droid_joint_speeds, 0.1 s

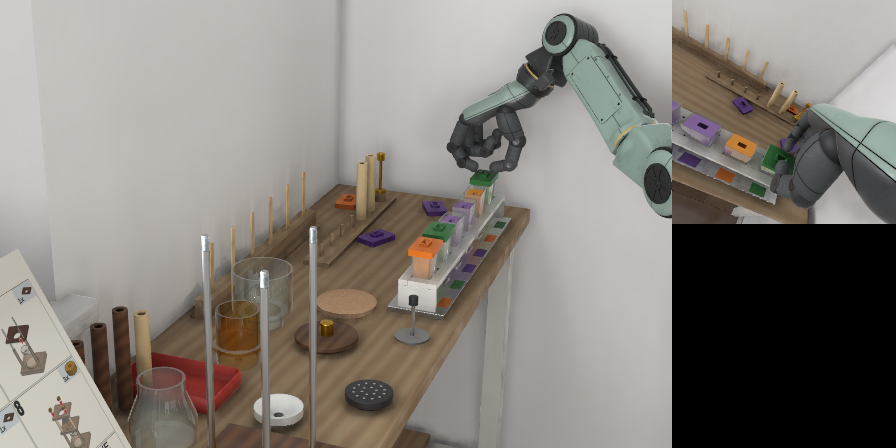R joints -4 12 109 26 -95 -32, 564 138 96, -9 4 -100, 70 71 -3, 7, tips 23 37 129, 24 75 131, 8 52 88, -13 49 78. Torso joints 653. Base. Camera -1054 955 681, 88 -30 -35, -32 -95 1

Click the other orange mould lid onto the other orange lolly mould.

[-0.06, 0.13, 0.07, -0.02, -0.17, 0.14, 0.95, 0.000, 0.000, 0.000, 0.000, 0.000, 0.000, 0.000, 0.000, 0.000, 0.000, 0.000, 0.000, 0.000, 0.000, 0.000, 0.00]
